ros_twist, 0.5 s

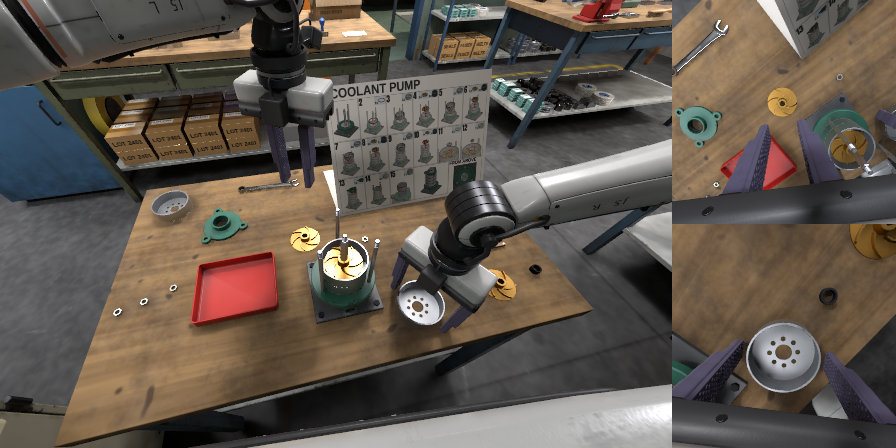R 323 -196 22, 0 0 -100, -81 -58 0, 106. L 518 17 196, -1 0 -100, -41 -91 0, 36. Base. Head -7 50. Camera 146 -9 503, 63 -8 -77, -12 -99 0

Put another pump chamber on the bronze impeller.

right_twist: {linear: {x: 0.000, y: 0.000, z: 0.000}, angular: {x: 0.00, y: 0.00, z: 0.00}}
right_gripper: {position: 0.088}
left_twist: {linear: {x: 0.003, y: 0.005, z: -0.171}, angular: {x: 0.01, y: -0.01, z: -0.01}}
left_gripper: {position: 0.036}
cmd_vel: {linear: {x: 0.000, y: 0.000}, angular: {z: 0.000}}
head: {pan: 0.00, tilt: 0.00}
